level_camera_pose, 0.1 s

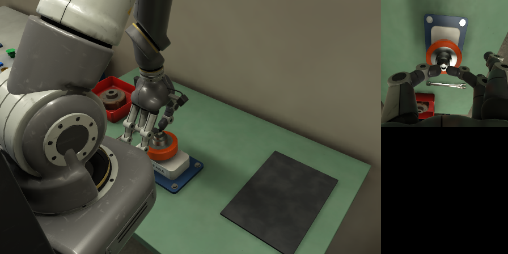R -104 593 709, 0 100 0, -61 0 -79, 9, tips 0 -19 158, 30 95 176, 0 14 160, -30 94 176. Base. Camera 727, -1 63 77, 100 2 0
R474648427500600500439500421009t500500500i500500500m500500500r500500500 B500500500

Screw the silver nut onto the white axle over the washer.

R474649427500600500418500443000t500506497m500490495
